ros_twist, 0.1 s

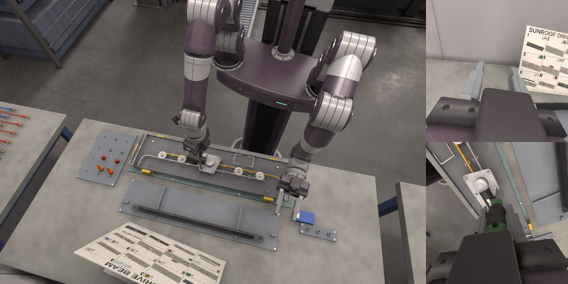R 421 -143 215, 0 -1 -100, 100 -8 0, 31. L 506 214 219, 100 6 -7, 6 -100 0, 45. Base. Camera 768 104 1015, -44 -24 -87, -43 90 -2

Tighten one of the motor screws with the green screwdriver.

right_twist: {linear: {x: 0.005, y: 0.004, z: -0.001}, angular: {x: 0.10, y: 0.06, z: 1.90}}
right_gripper: {position: 0.000}
left_twist: {linear: {x: 0.000, y: 0.000, z: 0.000}, angular: {x: 0.00, y: 0.00, z: 0.00}}
left_gripper: {position: 0.045}
cmd_vel: {linear: {x: 0.000, y: 0.000}, angular: {z: 0.00}}
